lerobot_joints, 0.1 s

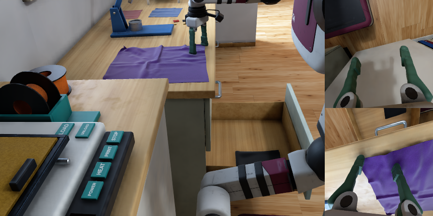R joints 0 65 100 64 -95 38, 343 -521 777, -1 -2 -100, 48 88 -2, 71. L joints -7 -10 79 -11 -73 0, 283 212 514, 0 0 -100, 0 100 0, 100. Torso joints 664. Camera 275 648 1239, 17 -83 -53, -99 -14 -9
{"right_j1.pos": 0.5, "right_j2.pos": 64.6, "right_j3.pos": 99.6, "right_j4.pos": 63.9, "right_j5.pos": -95.1, "right_j6.pos": 37.6, "right_grip.pos": 71, "left_j1.pos": -6.5, "left_j2.pos": -10.5, "left_j3.pos": 79.1, "left_j4.pos": -10.8, "left_j5.pos": -73.1, "left_j6.pos": 0.1, "left_grip.pos": 100, "t1.pos": 664.0}

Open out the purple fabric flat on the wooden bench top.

{"right_j1.pos": 0.7, "right_j2.pos": 64.1, "right_j3.pos": 99.4, "right_j4.pos": 63.3, "right_j5.pos": -95.5, "right_j6.pos": 37.3, "right_grip.pos": 78, "left_j1.pos": -6.5, "left_j2.pos": -10.5, "left_j3.pos": 79.2, "left_j4.pos": -10.8, "left_j5.pos": -73.2, "left_j6.pos": 0.1, "left_grip.pos": 100, "t1.pos": 663.8}
